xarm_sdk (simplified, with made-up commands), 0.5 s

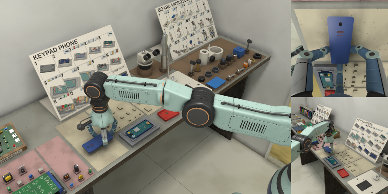R 667 150 30, 0 0 -100, 64 -76 0, 53, tips 0 -34 146, 31 19 146, -28 17 146. Camera 159 778 866, 36 -69 -63, -89 -46 0
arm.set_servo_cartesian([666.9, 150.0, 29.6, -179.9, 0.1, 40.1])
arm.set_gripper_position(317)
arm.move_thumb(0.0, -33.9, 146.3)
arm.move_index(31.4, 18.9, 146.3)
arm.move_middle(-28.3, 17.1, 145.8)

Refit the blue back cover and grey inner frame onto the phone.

arm.set_servo_cartesian([666.9, 149.1, 34.9, -179.9, 0.1, 40.1])
arm.set_gripper_position(231)
arm.move_thumb(0.0, -26.0, 143.8)
arm.move_index(22.1, 12.3, 143.5)
arm.move_middle(-20.6, 12.6, 143.5)
